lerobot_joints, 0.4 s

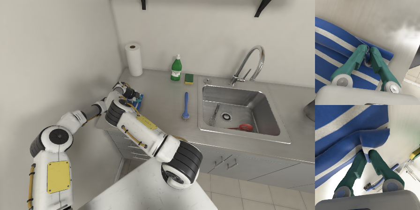R joints -23 78 -47 62 14 54 139, 581 -294 945, -3 -57 -82, 64 -64 42, 3. L joints -6 76 42 64 -7 44 -106, 486 -177 947, -17 -55 -82, -79 57 -21, 2. Torso joints 765. Camera 7 -44 1661, 50 -35 -79, -57 -82 0
{"right_j1.pos": -23.5, "right_j2.pos": 78.4, "right_j3.pos": -46.6, "right_j4.pos": 62.1, "right_j5.pos": 14.4, "right_j6.pos": 53.8, "right_j7.pos": 139.3, "right_grip.pos": 4, "left_j1.pos": -5.9, "left_j2.pos": 75.6, "left_j3.pos": 41.8, "left_j4.pos": 64.2, "left_j5.pos": -7.2, "left_j6.pos": 44.4, "left_j7.pos": -106.1, "left_grip.pos": 3, "t1.pos": 765.1}

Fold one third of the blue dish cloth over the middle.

{"right_j1.pos": -17.7, "right_j2.pos": 74.4, "right_j3.pos": -33.9, "right_j4.pos": 60.3, "right_j5.pos": -2.9, "right_j6.pos": 54.4, "right_j7.pos": 148.1, "right_grip.pos": 8, "left_j1.pos": -5.7, "left_j2.pos": 76.6, "left_j3.pos": 41.9, "left_j4.pos": 62.1, "left_j5.pos": -6.9, "left_j6.pos": 46.4, "left_j7.pos": -106.8, "left_grip.pos": 6, "t1.pos": 763.5}
